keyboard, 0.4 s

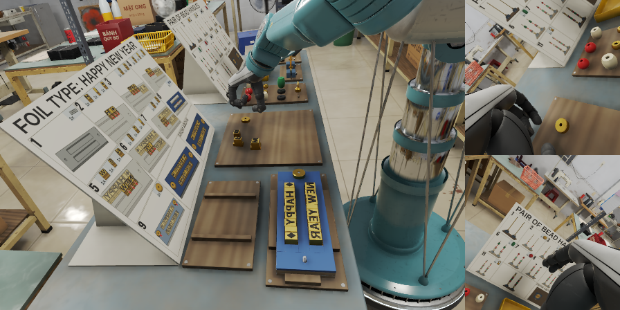R 78 60 954, 0 100 0, -92 0 38, 96, tips 15 -12 123, 21 106 124, 4 106 125. L -4 337 685, 0 100 0, 80 0 -60, 19, tips 17 -23 106, 17 -71 107, 6 -43 74. Base. Camera 379, -7 56 82, 99 13 0

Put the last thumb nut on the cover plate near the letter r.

L> a7 f6 w21 thumb 0 1 0
